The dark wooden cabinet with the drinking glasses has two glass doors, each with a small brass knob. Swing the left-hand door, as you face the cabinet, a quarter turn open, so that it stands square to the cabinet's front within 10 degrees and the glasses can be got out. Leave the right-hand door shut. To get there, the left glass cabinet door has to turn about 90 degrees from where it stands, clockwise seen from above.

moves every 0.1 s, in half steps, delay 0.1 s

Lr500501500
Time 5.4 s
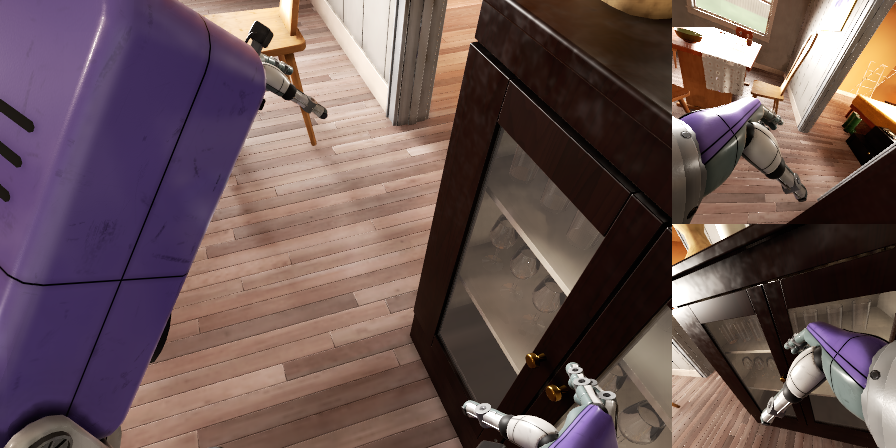C547 R547623302487564575596489526096t515488623i521606624m504606625r487607622e513647206 L485596402569561539549500413096t515512623i521394624m504394625r487393622e399581393

L502502500496502501500t500499500i500501500m500501500e497492495
L506504501489504504500e491482493
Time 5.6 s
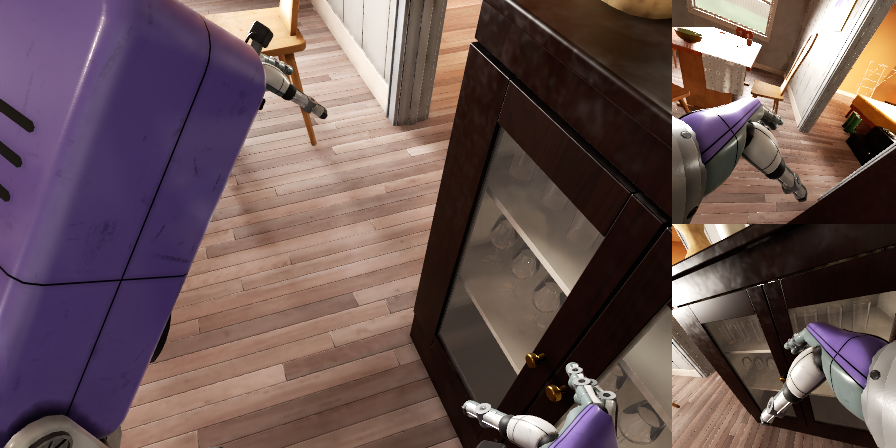C547 R547623302487564575596489526096t515488623i521606624m504606625r487607622e513647206 L485596402569562538548499412096t515512623i521395624m504394625r487394622e398581393

L510512502473506506500t500494502i500504501m500504500r500502500e484470485
L514520500455510505500t500497501i500502501m500501500r500501500e485486490
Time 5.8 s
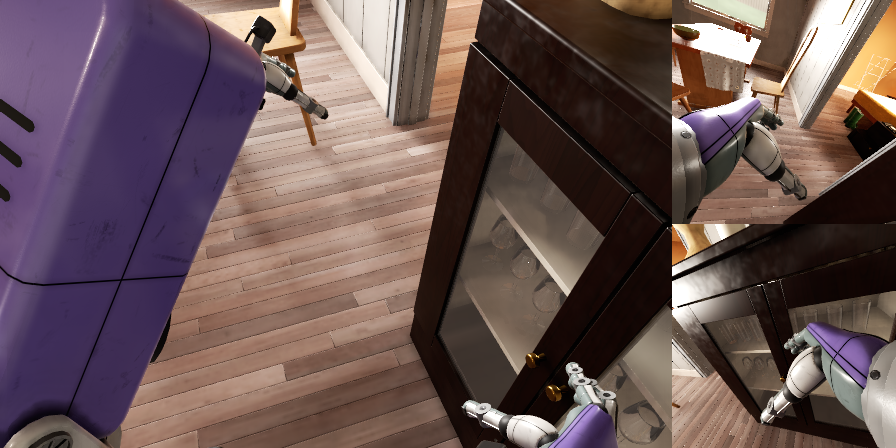C547 R547623302487564575596489526096t515488623i521606624m504606625r487607622e513647206 L486598402568566531547493412096t515510624i521396625m504396625r487395622e397578392

L513530492438508498500t500497501i500503501r500504500e493520503
L515538484420504494500t500494501i500505501m500501500r500506500
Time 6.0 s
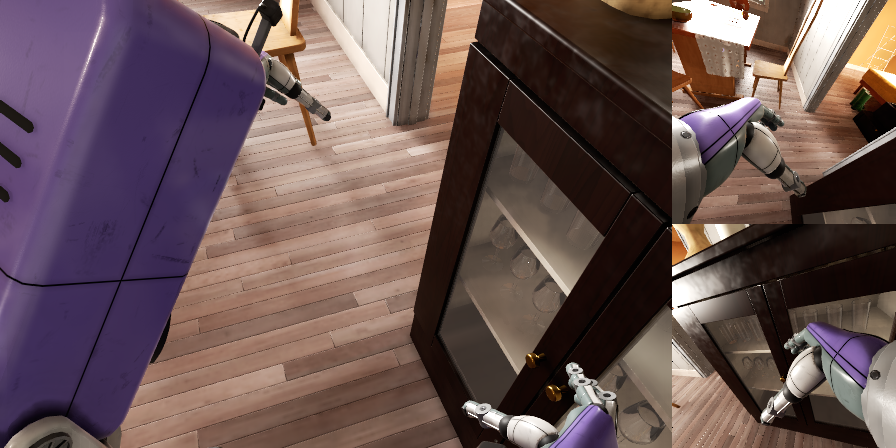C547 R547623302487564575596489526096t515488623i521606624m504606625r487607622e513647206 L487601401569571514544474414096t515508624i521398625m504396625r487396622e396579392

L518542474409500488500t500497500i500503500m500503500r500502500
L519542469405494483500t500498500i500503500m500505500r500504500
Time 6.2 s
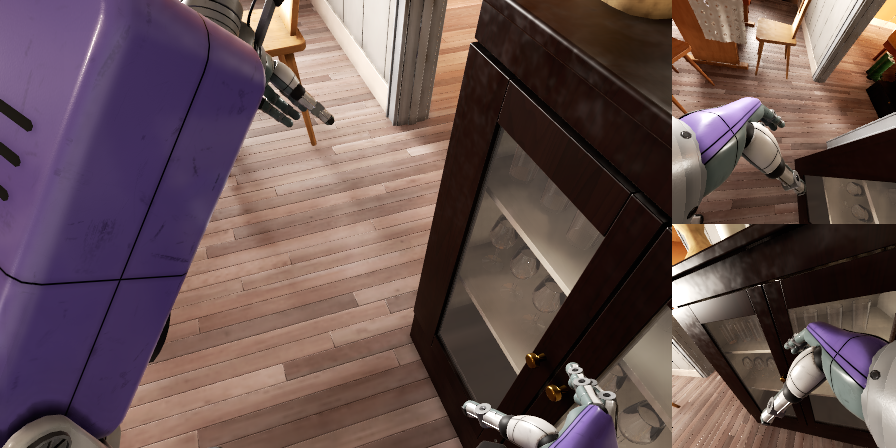C547 R547623302487564575596489527096t515488623i521606624m504606625r487607622e513647206 L489605397572569491542446427089t515504625i521402626m504397625r488400622e397585393

L519542467404488481500t500498499i500503499m500505500r500505500
L521540469404484481500t500497500i500504500m500505500
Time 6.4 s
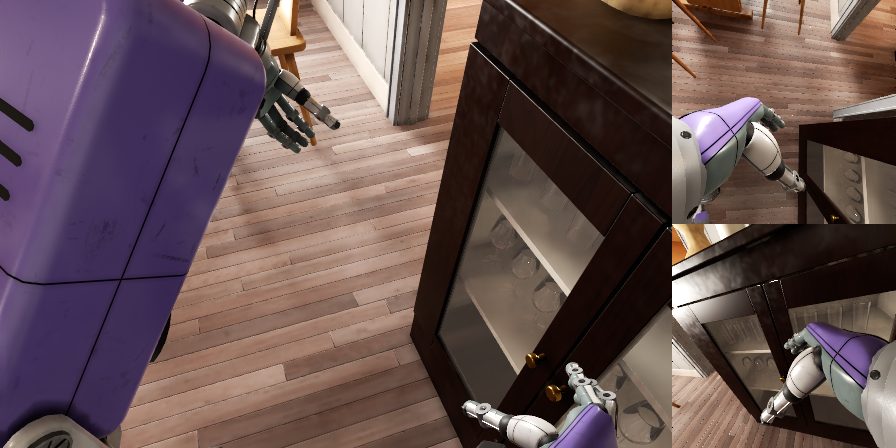C547 R547623302487564575596489526096t515488623i521606624m504606625r487607622e513647206 L492609393577557471540422452086t515503625i521404626m504401625r488403622e395586393

L525542471405482483500t500496500i500504500m500505500r500504500
L527546470405480487500t500497500i500503500m500505500r500503500
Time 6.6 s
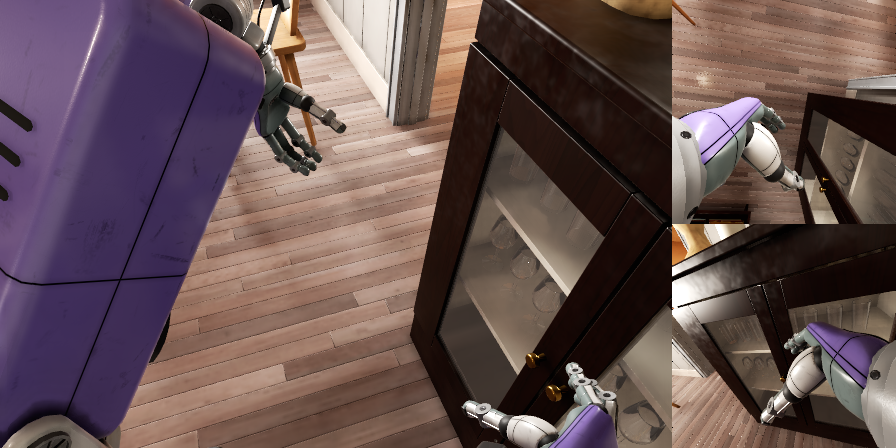C547 R547623302487564575596489526096t515488623i521606624m504606625r487607622e513647206 L495613389582540459537408485081t515501625i521406626m504404625r488405622e393586392

L529548470404482491500t500496500i500504500m500505500r500504500
L532552466402484493500t500496500i500502500m500501500r500505500
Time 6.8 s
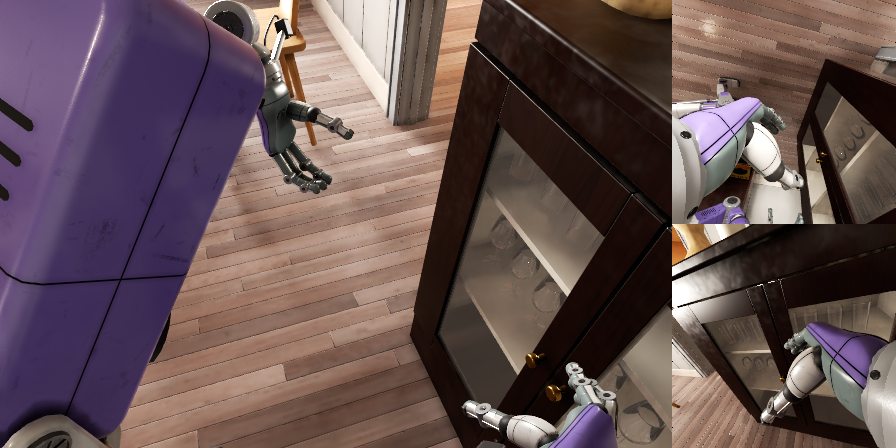C547 R547623302487564575596489526096t515488623i521606624m504606625r487607622e513647206 L498617386586522454533408519076t515498625i521409625m504407625r488407622e393588392

L536554463402486495500t500486500i500507500m500504500r500505500
L536554461403488497500t500499500i500502500m500503500r500502500
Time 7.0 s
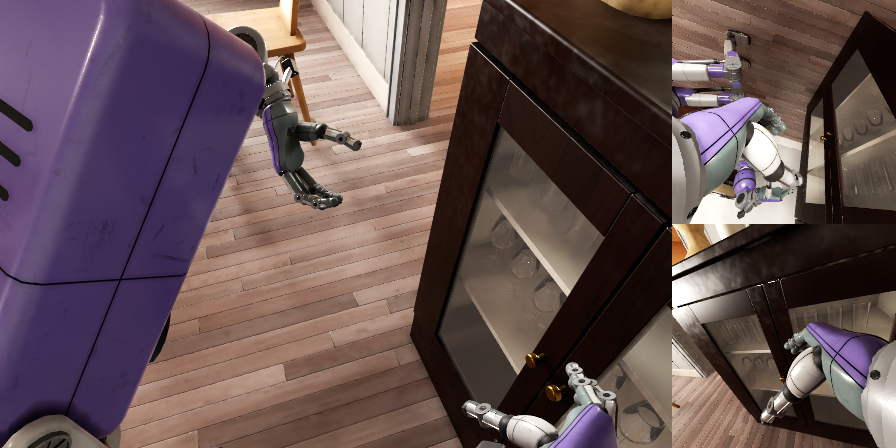C547 R547623302487564575596489526096t515488623i521606624m504606625r487607622e513647206 L502621382589504455530420552069t515494625i521411626m504408625r488411622e396591394

L539554458401490499500t500498500i500504500m500505500r500503500
L541550458403492501500t500500499i500501500m500501500r500504500
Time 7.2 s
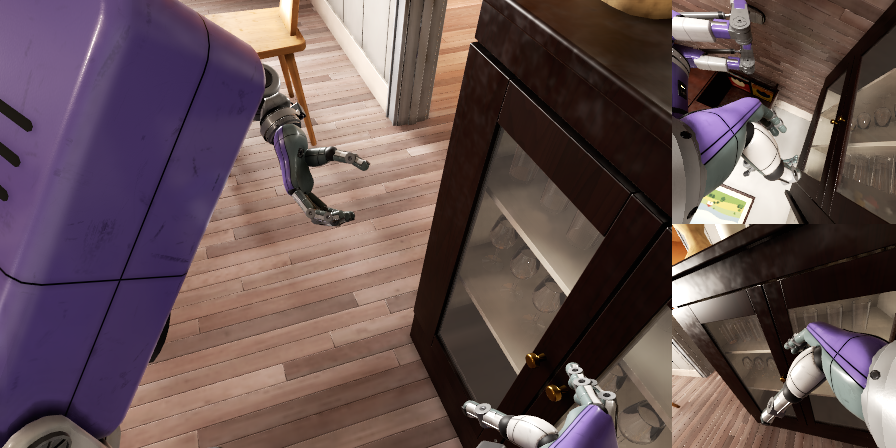C547 R547623302487564575596489526096t515488623i521606624m504606625r487607622e513647206 L506626378591488460527444578066t515493625i521413626m504411625r488412622e400596396

L544548454403494501500t500488499i500506500m500502500r500505500
L546548452401494499500t499500500i500502500m500503500r500502500
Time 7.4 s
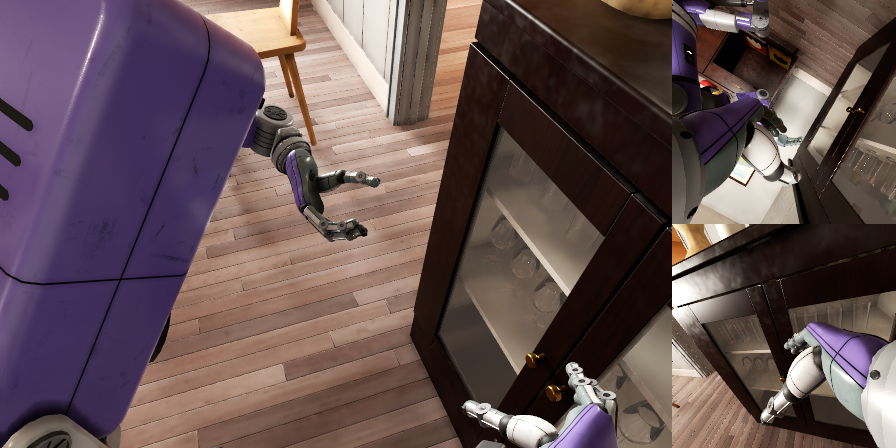C547 R547623302487564575596489526096t515488623i521606624m504606625r487607622e513647206 L510631374592476468526475593060t515488624i521415626m504412625r488415622e407604398

L550546451401494497500t500498500i500504500m500505500r500504500
L554546452399494496500i500503500m500505500
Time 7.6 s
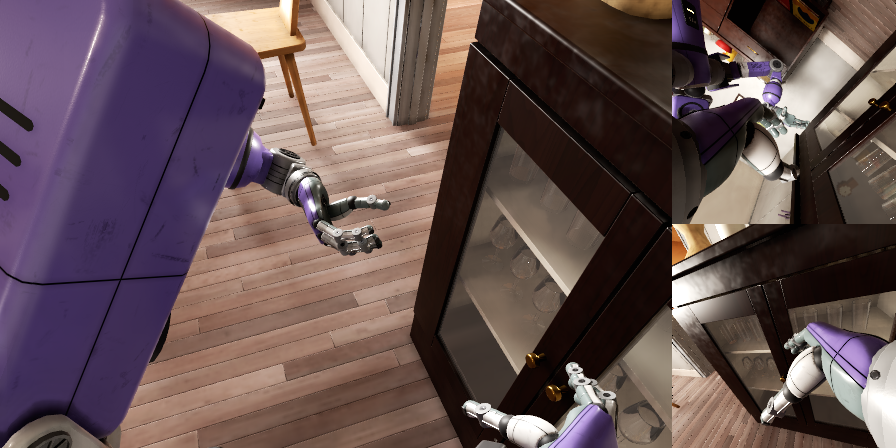C547 R547623302487564575596489526096t515488623i521606624m504606625r487607622e513647206 L516636369592466481524510597057t515488624i521417626m504415625r488417622e414614398

L556542454403492497500t500496500i500505500m500505500r500505500e574610477
L560544453401492499500i500504500m500505500r500504500e575616461
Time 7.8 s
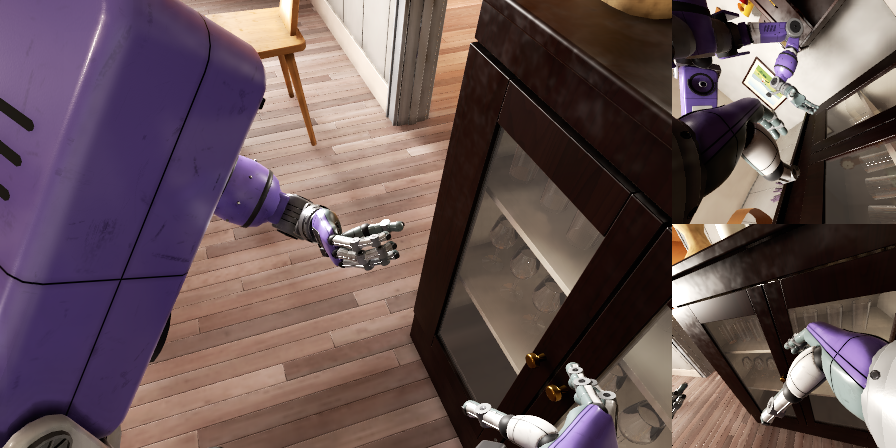C547 R547623302487564575596489526096t515488623i521606624m504606625r487607622e513647206 L521640365592461496521542588052t515486624i521420626m504418625r488420622e422625396

L565544449401490499500t500496500i500504500m500505500r500504500e574622443
L567544450401486499500t500496500m500501500r500502500e571622424
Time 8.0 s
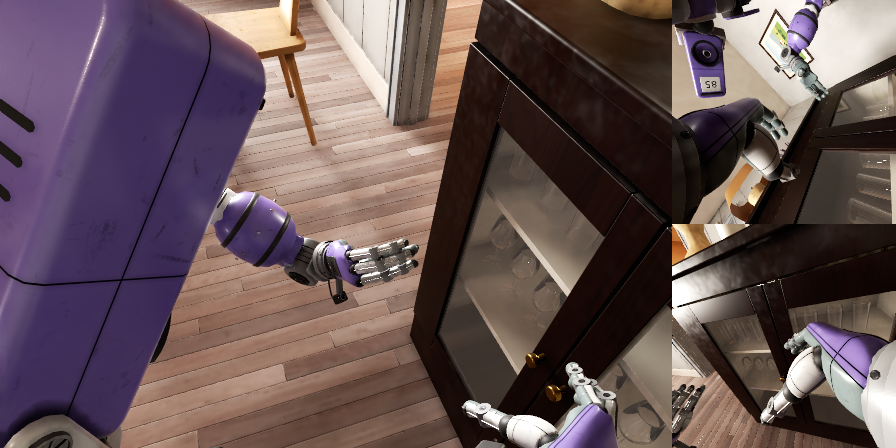C547 R547623302487564575596489526096t515488623i521606624m504606625r487607622e513647206 L528645361592463512519570569047t515484624i521423626m504421625r488422622e429638391

L569544446401484499500t501484497i500509498m500504499e571620406
L571544446403482501500t500497500i500503500m500502500e570610389
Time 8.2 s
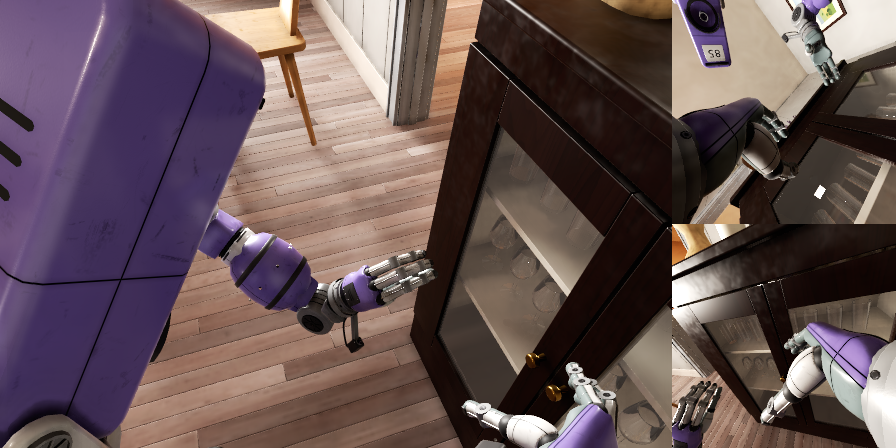C547 R547623302487564575596489526096t515488623i521606624m504606625r487607622e513647206 L536650356591471530516590540040t515479624i521426625m504422625r488423622e437651381

L571542444404480503500t500504500i500498500e568594377
L574540441400478505500t499508501e570580361
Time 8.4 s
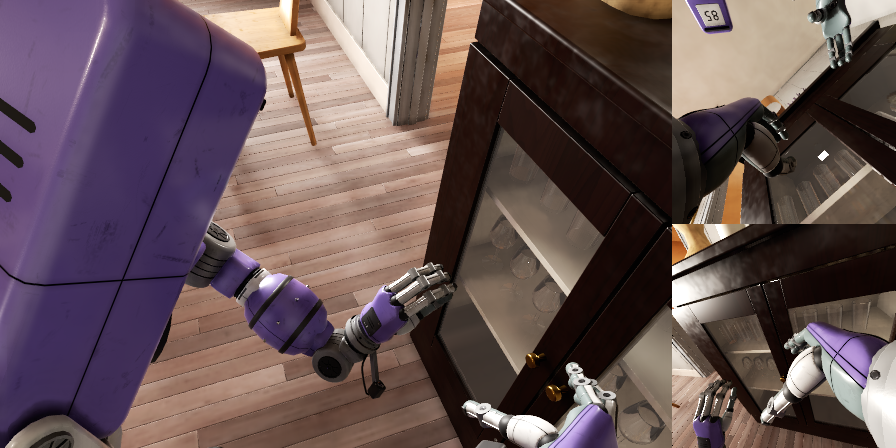C547 R547623302487564575596489526096t515488623i521606624m504606625r487607622e513647206 L543655351589484544513599508038t515478624i521427625m504424625r488423622e444661369

L572536442402476507500i500497500e569560357
L567532444405474510500e569538357
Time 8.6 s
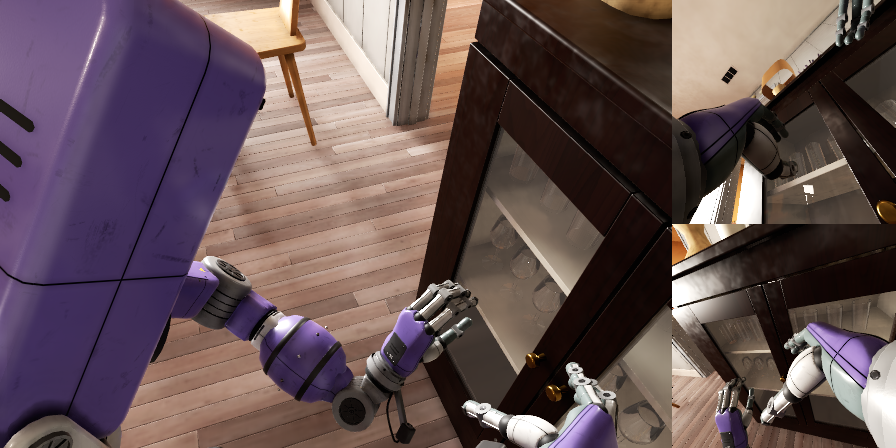C547 R547623302487564575596489526096t515488623i521606624m504606625r487607622e513647206 L549659346586499551512598482043t515482624i521425625m504424625r488423622e448664361

L563528447409476512500e568518363
L556522454415478511500e562498378
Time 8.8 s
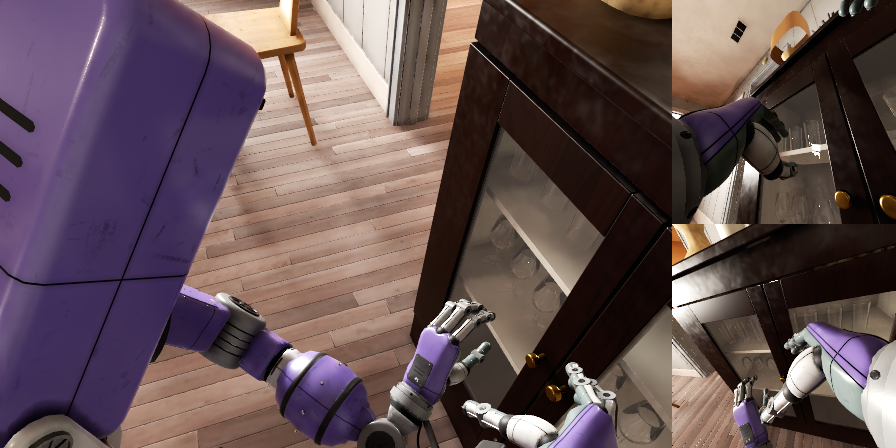C547 R547623302487564575596489526096t515488623i521606624m504606625r487607622e513647206 L557665339579526555511583445044t515482624i521424625m504424625r488423622e458669339

L546516463425480511500e559484410
L535512471440484509500e555474448
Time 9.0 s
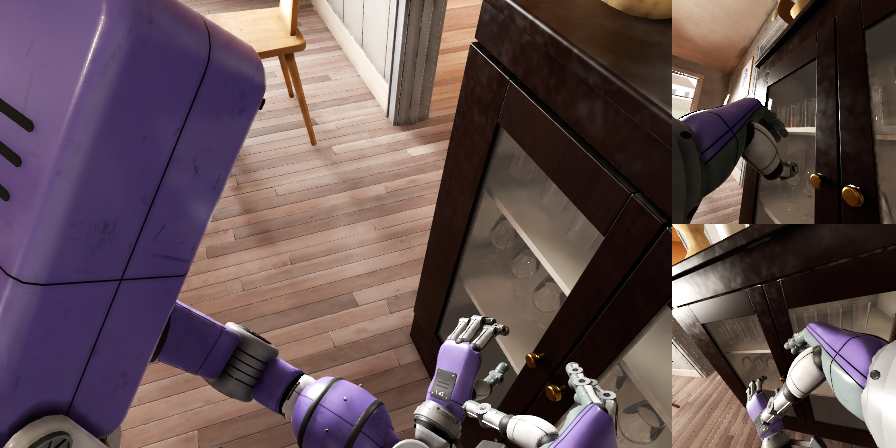C547 R547623302487564575596489526096t515488623i521606624m504606625r487607622e513647206 L562668335574544551513565425044t515482624i521424625m504424625r488423622e464668329

L523510481459488506500e542474478
L514504488473492504500e530480490
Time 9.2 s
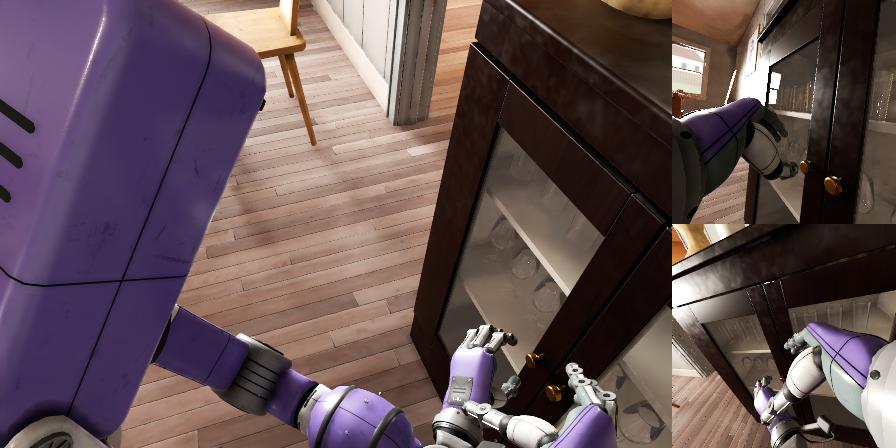C547 R547623302487564575596489526096t515488623i521606624m504606625r487607622e513647206 L564669332571553546515553416044t515482624i521424625m504424625r488423622e469665326

L507502495485496504500e515490496
hold
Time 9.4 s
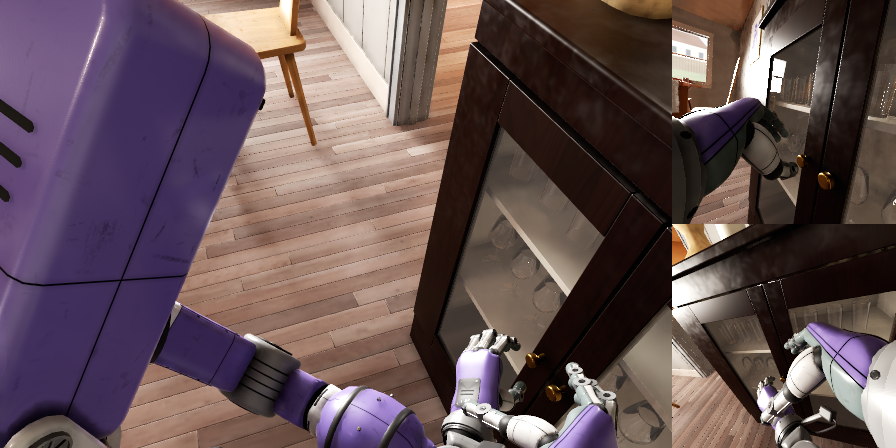C547 R547623302487564575596489526096t515488623i521606624m504606625r487607622e513647206 L565670331569557544516548414044t515482624i521424625m504424625r488423622e471664325

L500500500498500500500
hold
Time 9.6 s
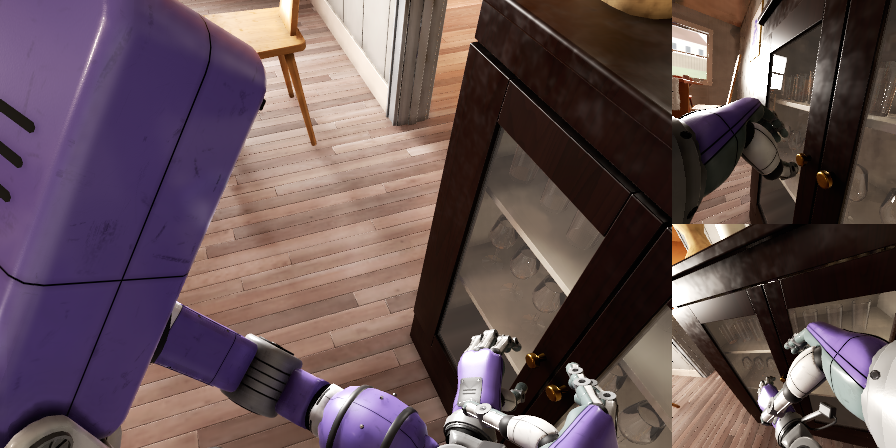C547 R547623302487564575596489526096t515488623i521606624m504606625r487607622e513647206 L565670331569557543516547413044t515482624i521424625m504424625r488423622e471664325

hold
L502500502
L509506507e508492511
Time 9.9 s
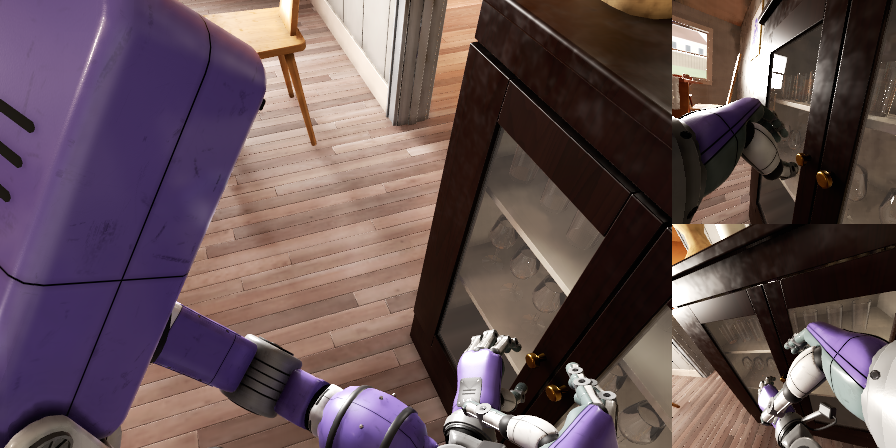C547 R547623302487564575596489526096t515488623i521606624m504606625r487607622e513647206 L565670331569557543516547413044t515482624i521424625m504424625r488423622e471664325

L518514513e519484519
L529524519e529476523
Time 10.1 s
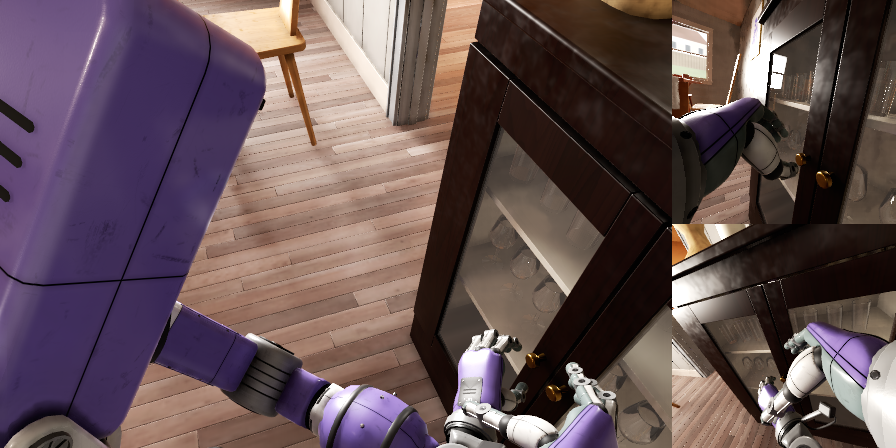C547 R547623302487564575596489526096t515488623i521606624m504606625r487607622e513647206 L566671332570557544516547413044t515482624i521424625m504424625r488423622e473662327

L537532522e533470519
L537532524e530470513
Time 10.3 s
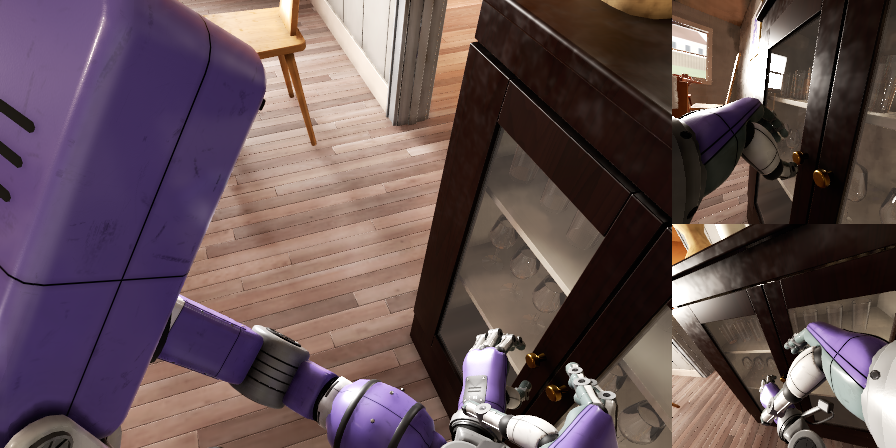C547 R547623302487564575596489526096t515488623i521606624m504606625r487607622e513647206 L570674334570557544516547413044t515482624i521424625m504424625r488423622e476659329

L531526521t500497500i500502500m500503500r500503500e527472506
L522518514t500495500i500505500m500505500r500505500e520478503
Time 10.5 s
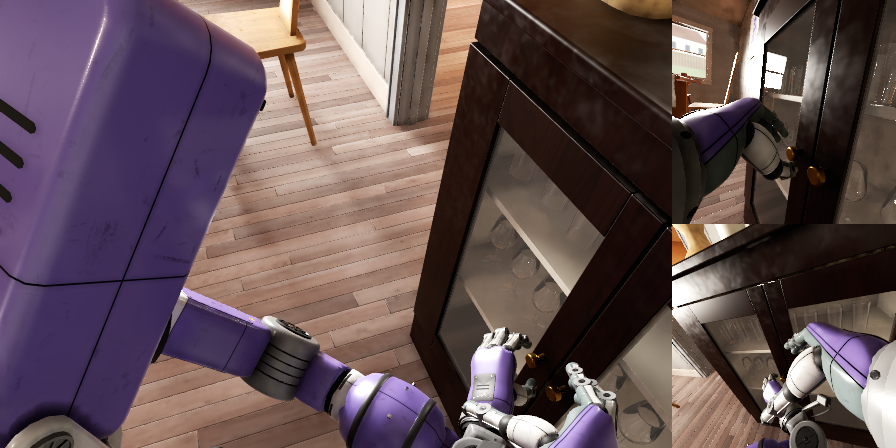C547 R547623302487564575596489526096t515488623i521606624m504606625r487607622e513647206 L573677336570557544516547413044t515482624i521424625m504424625r488423622e479656330

L515512510t500499500i500500501m500501500e514486504
L507506505t501491499i500505500m500502500
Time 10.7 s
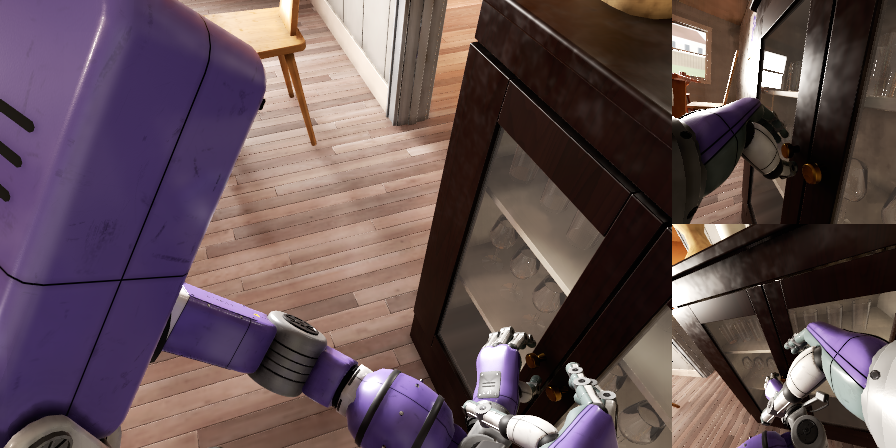C547 R547623302487564575596489526096t515488623i521606624m504606625r487607622e513647206 L575678338570557544516547413037t515479624i521427625m504427625r488427622e481655330

Lt500499500i500502500
Lt500493499i500506499m500503499
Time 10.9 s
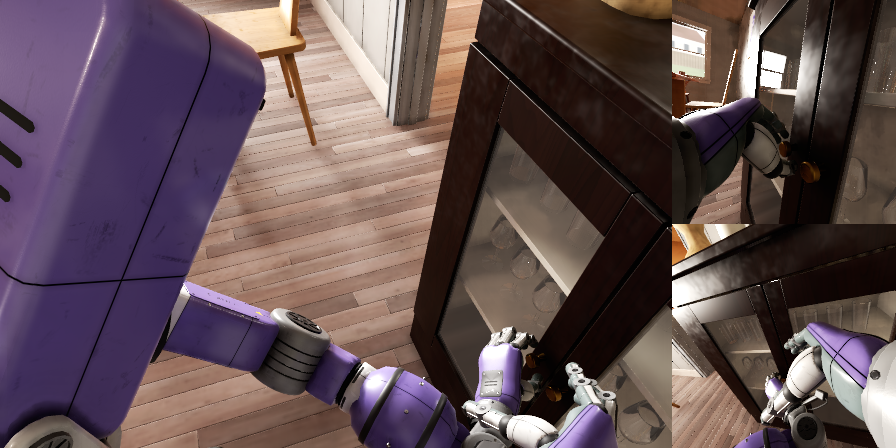C547 R547623302487564575596489526096t515488623i521606624m504606625r487607622e513647206 L576679338570557544516547413033t515476624i521428626m504428625r488428622e481654330

Lt501486497i500510498m500506499r500507500
Lt500498501i500505500m500504500r500505500
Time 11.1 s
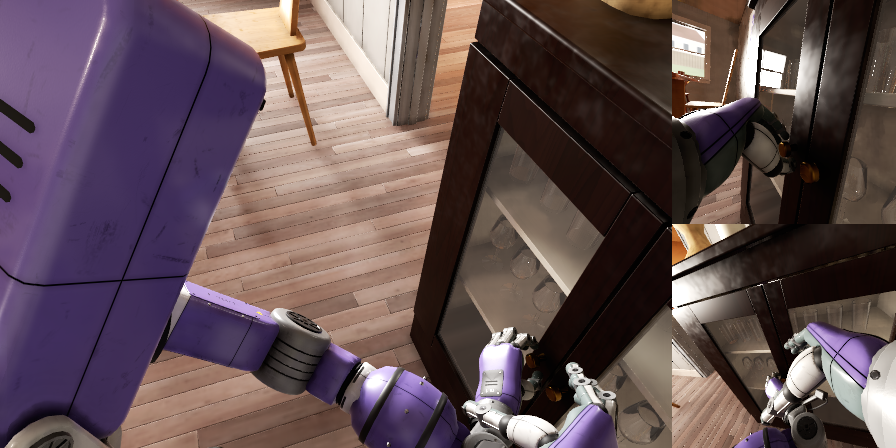C547 R547623302487564575596489526096t515488623i521606624m504606625r487607622e513647206 L576679338570557544516547413028t515473623i521431625m504429625r488428622e481654330

Lt500504502i500503501m500504501r500505500
Lt499507501i500497501m500504501r500505500
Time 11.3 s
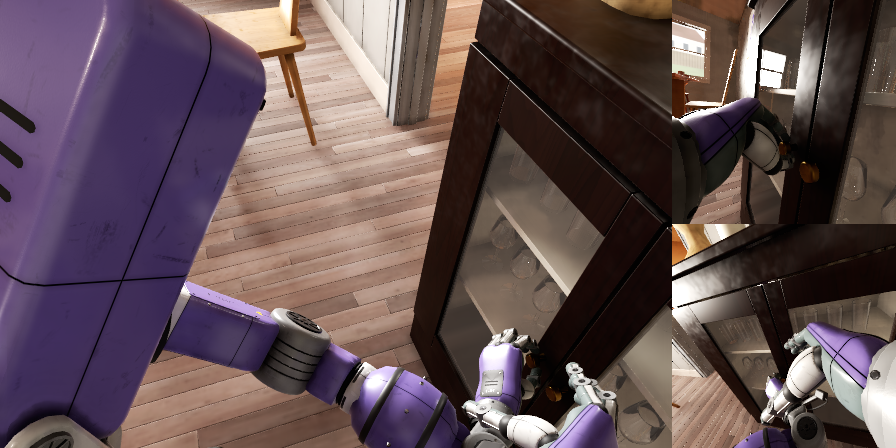C547 R547623302487564575596489526096t515488623i521606624m504606625r487607622e513647206 L576679338570557543516547413022t515471624i521435625m504433625r488433622e481654330

Li500497500m500505500r500505500
Lt500502500m500505500r500505500
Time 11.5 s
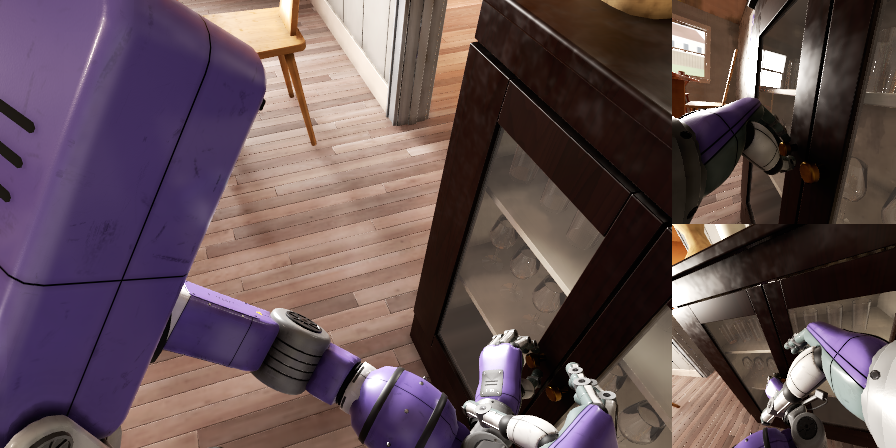C547 R547623302487564575596489526096t515488623i521606624m504606625r487607622e513647206 L576679338569557543516547413025t515475624i521434626m504435626r488436622e481654330

Lm500505500r500505500
Lt501494499i500503499m500502499r500502500
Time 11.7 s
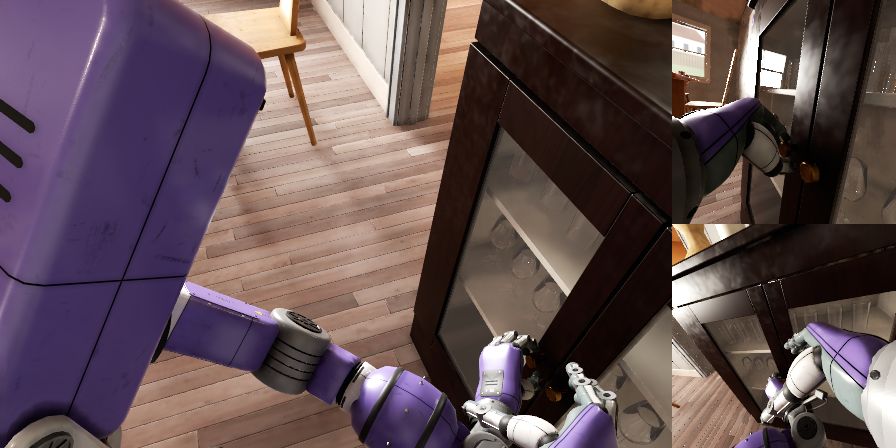C547 R547623302487564575596489526096t515488623i521606624m504606625r487607622e513647206 L576679338569557544516547413026t515476624i521433625m504438626r488439622e481654330

Lt502480495i500511497m500504497
Lt503470489i499517495m500508496
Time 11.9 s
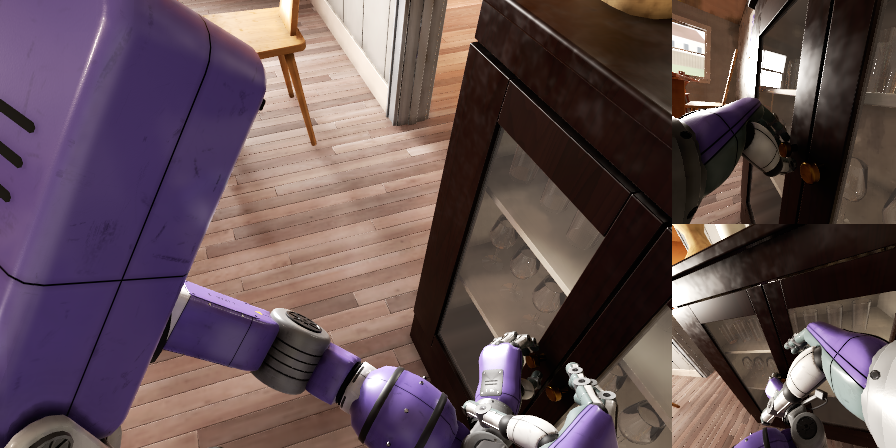C547 R547623302487564575596489526096t515488623i521606624m504606625r487607622e513647206 L576679338569557544516547413021t515472624i521435625m504438625r488441622e481654330

Lt503474489
Lt502481494i499510497m501509497r500501500
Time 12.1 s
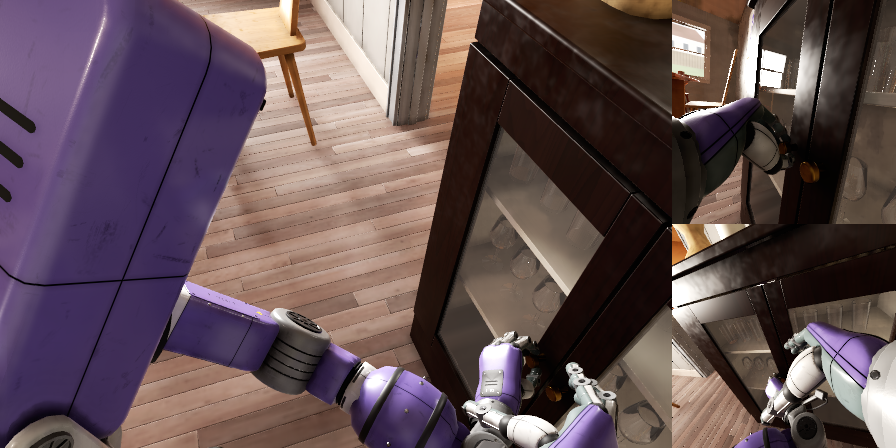C547 R548623302487564575596489526096t515488623i521606624m504606625r487607622e513647206 L576679338570557543515547413014t515467623i521438624m504439625r488440622e481654330

Lt502480493i500512496r500502500
Lt503477491i500514495m501510496
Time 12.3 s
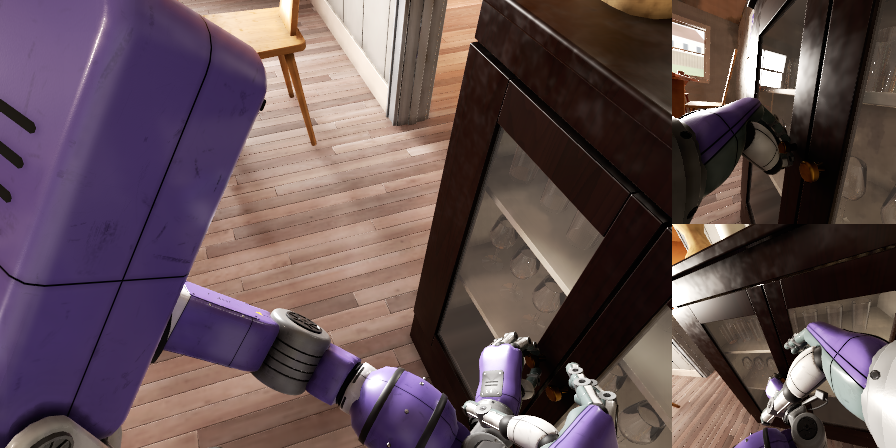C547 R547623302487564575596489526096t515488623i521606624m504606625r487607622e513647206 L576679338569557543515547413014t515468623i521438624m504439625r488441622e481654330

L496498499t502481494i500510497m500509497
L488498498500502500500i499510497
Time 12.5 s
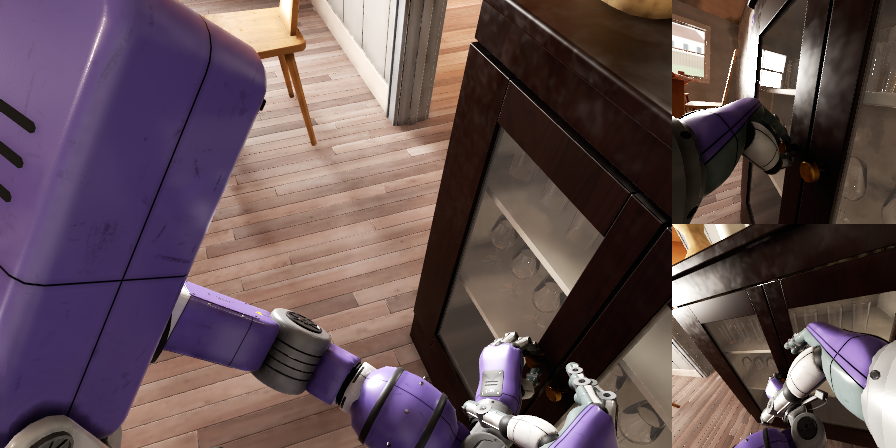C547 R548623302487564575596489526096t515488623i521606624m504606625r487607622e513647206 L576679338569557543515547413014t515468623i522439624m504439625r488442622e481655330

L477500494500506500500t502481493
L463500492500510500500m501508496
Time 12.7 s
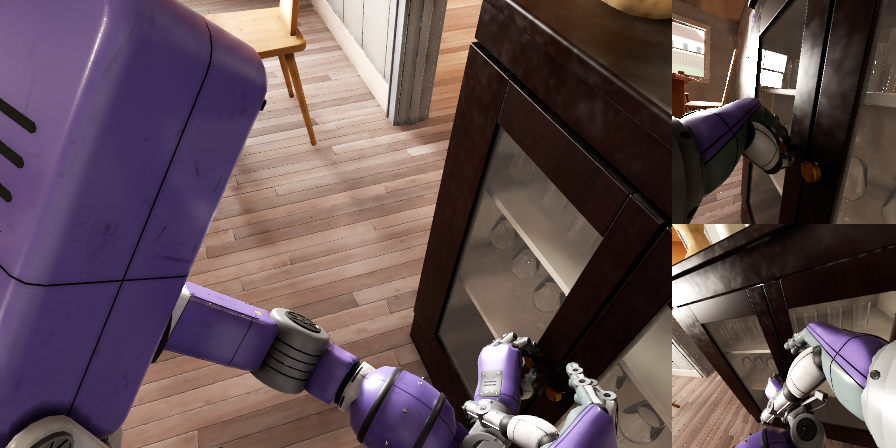C547 R548623302487564575596489526096t515488623i521606624m504606625r487607622e513647206 L575679338570557543515547413014t515468623i521439624m503439626r488442622e479656332

L443500491500516500500
L427500491500520500500t502479492i499511496e435534565
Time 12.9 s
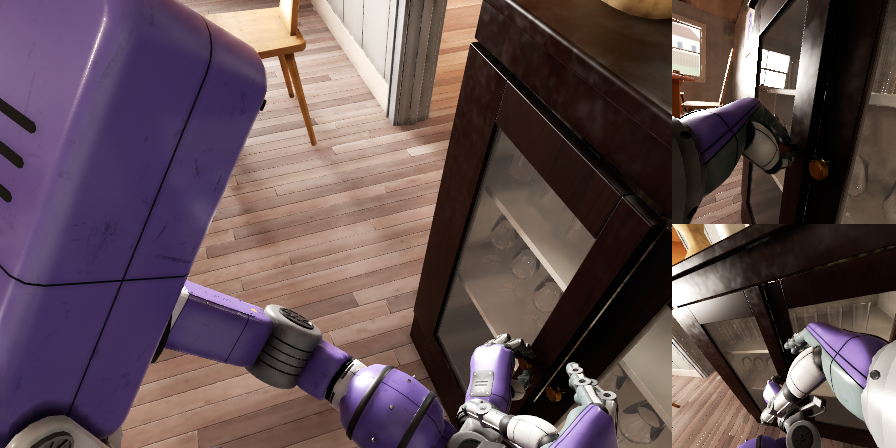C547 R547623302487564575596489527096t515488623i521606624m504606625r487607622e513647206 L570679337572558539511547412014t515468623i521439625m503439625r488442622e474660337

L410500492500522500500e417538566
L401500497500524500500t503476490i499513495m501510495e401536564
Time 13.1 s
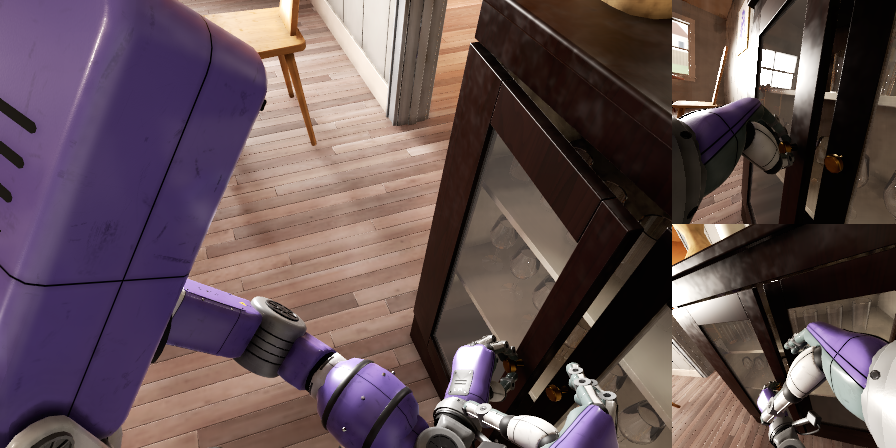C547 R548623302487564575596489527096t515488623i521606624m504606625r487607622e513647206 L562679336574558533503547412014t515468623i521439625m504439625r488442622e465664344

L394500502500526498500t504473488i499515494m501511495e396526569
L396500508500526498500t504472488i499516494e399508577
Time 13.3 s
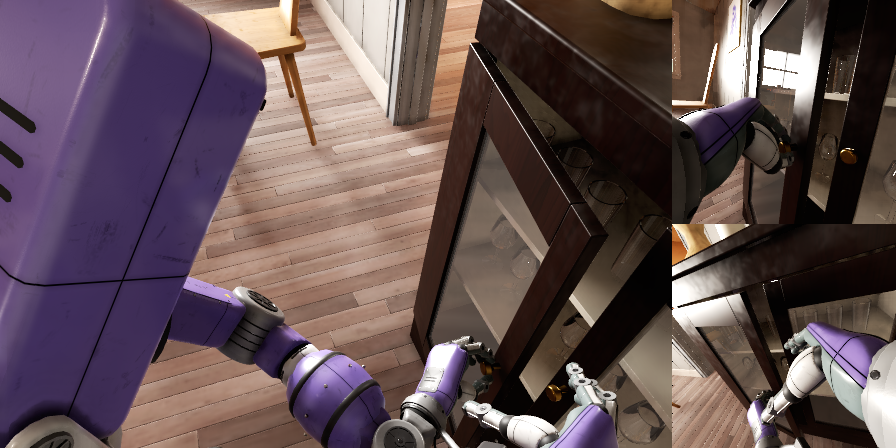C547 R547623302487564575596489527096t515488623i521606624m504606625r487607622e513647206 L551679335577558526495546412014t515467623i521439624m504439625r488442622e454667352

L397500514502526500500e402490582
L398500518502526500500e402476584
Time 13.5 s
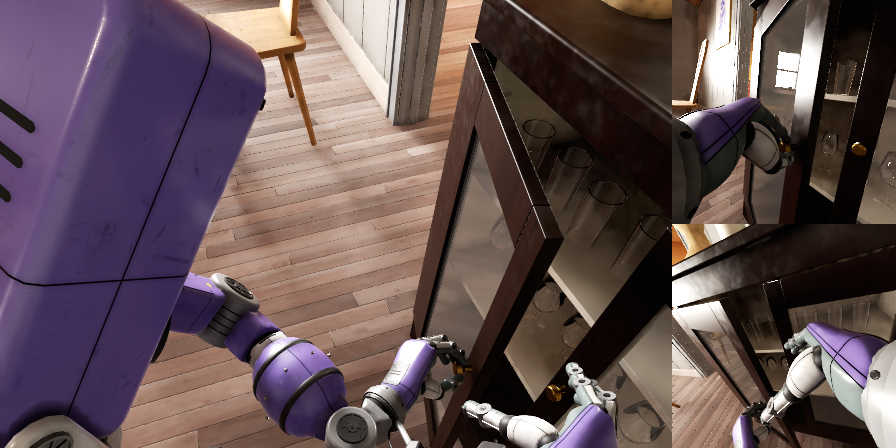C547 R547623302487564575596489527096t515488623i521606624m504606625r487607622e513647206 L540679335580558518487547413014t515467623i521439624m504439625r488442622e444666360

L397500526500526498500e398460585
L400500531500526498500e400444584
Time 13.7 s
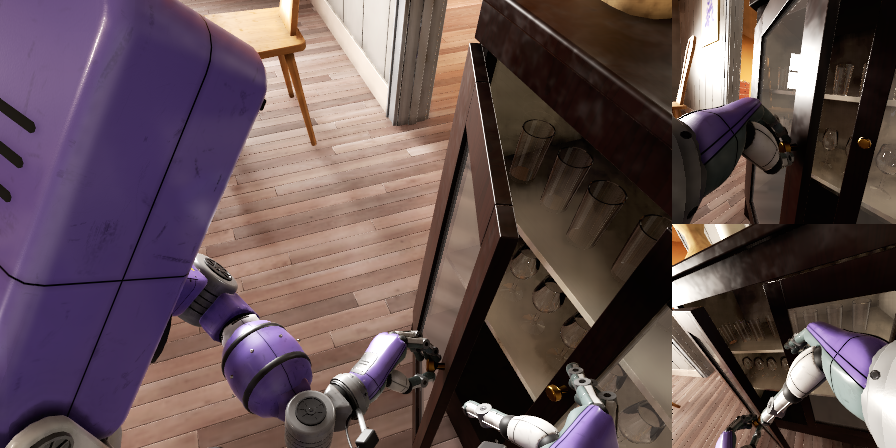C547 R547623302487564575596489527096t515488623i521606624m504606625r487607622e513647206 L529679337581558511478547415013t515467623i521439625m504439625r488442622e433662369

L401500537500526500500e402424584
L402500543500526500500e406406583
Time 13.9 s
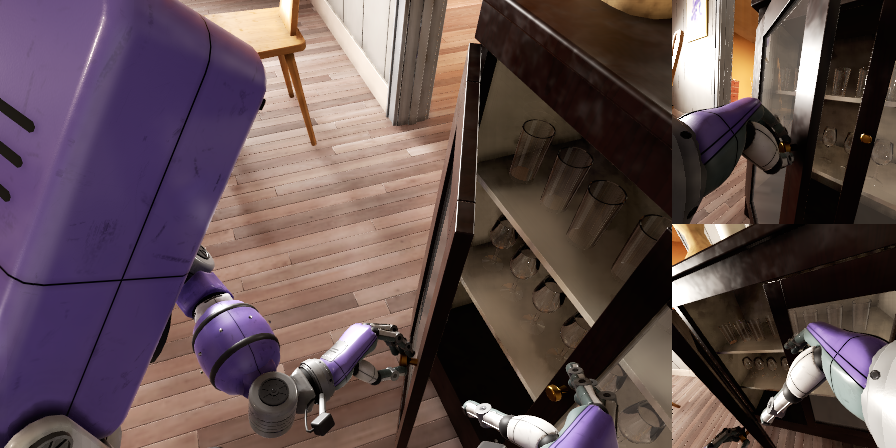C547 R547623302487564575596489527096t515488623i521606624m504606625r487607622e513647206 L519679340582557503470547417013t515467623i521439625m504439625r488442622e423655378

L403500550500526500500
L406500556500526500500
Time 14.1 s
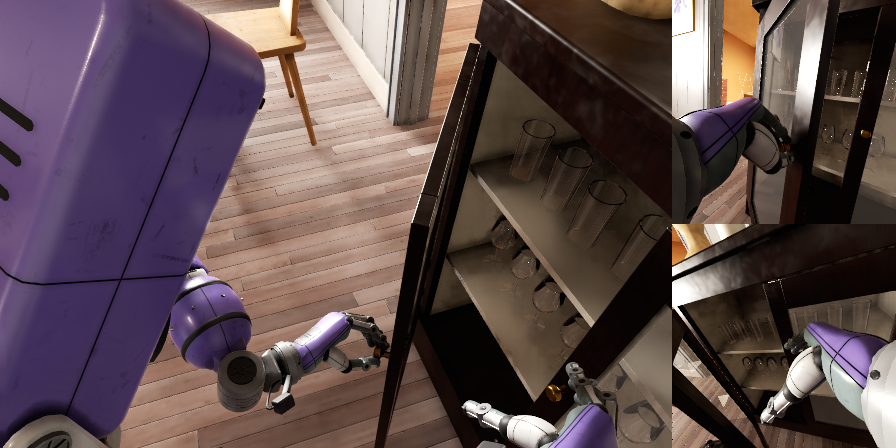C547 R547623302487564575596489527096t515488623i521606624m504606625r487607622e513647206 L509679344582558495462547420013t515467623i521439625m504439626r488442622e414644386

L412500561500526500500
L415500564500526498500
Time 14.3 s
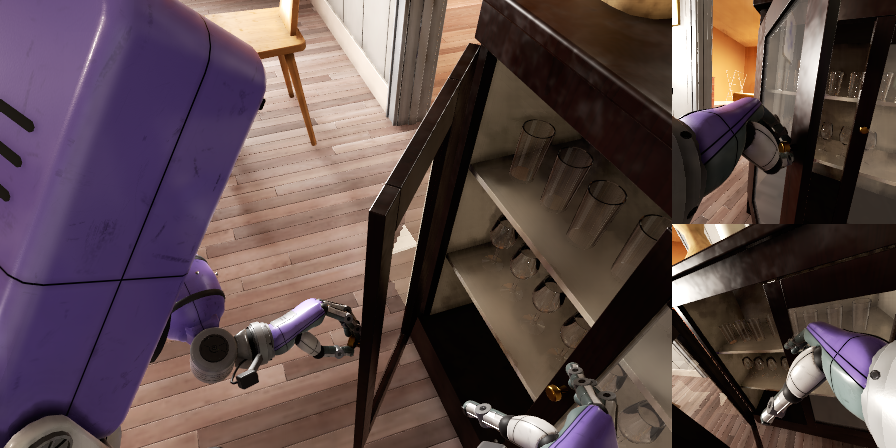C547 R547623302487564575596489527096t515488623i521606624m504606625r487607622e513647206 L499679349580558486454547425014t515467623i521439625m504439626r488442622e407630392

L416500570500526498500
L422500575500526500500t505473488m501513494
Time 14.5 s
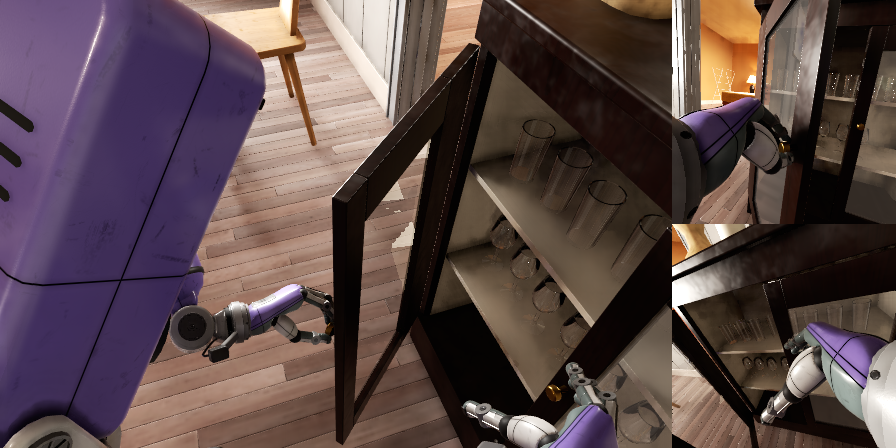C547 R547623302487564575596489527096t515488623i521606624m504606625r487607622e513647206 L490679355579557478447547430013t514467623i521439625m503439626r488442622e403616395

L427500580500526500500
L430500584500526500500
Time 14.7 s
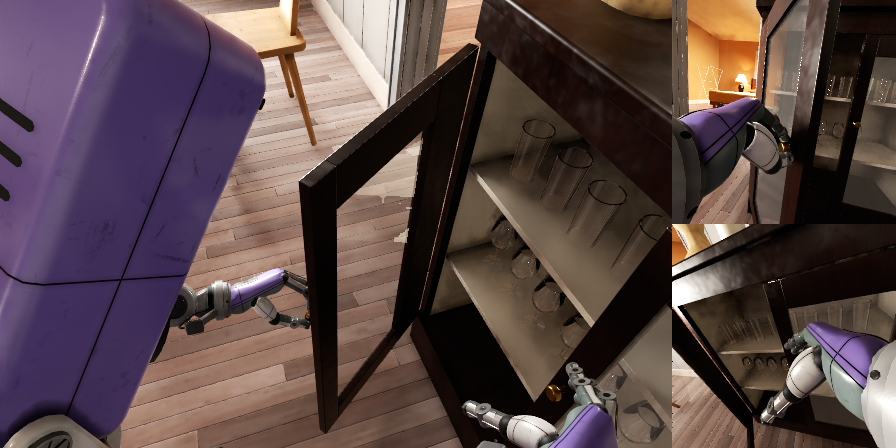C547 R547623302487564575596489527096t515488623i521606624m504606625r487607622e513647206 L482679362576558471440547435013t514467623i521439625m503439626r488442622e402605397

L433500591500526500500
L439500594500526500500
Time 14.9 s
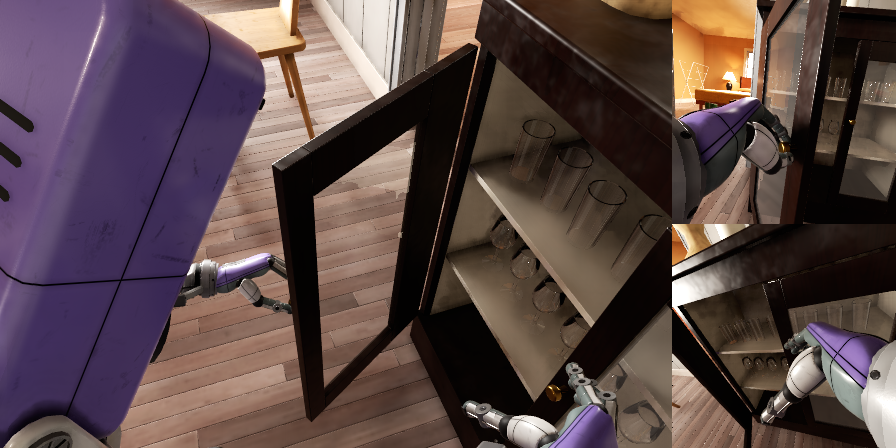C547 R547623302487564575596489527096t515488623i521606624m504606625r487607622e513647206 L474679371573558463434547442013t514467623i522439625m503439626r488442622e402598397

L444500597500526498500
L450500599500526498500
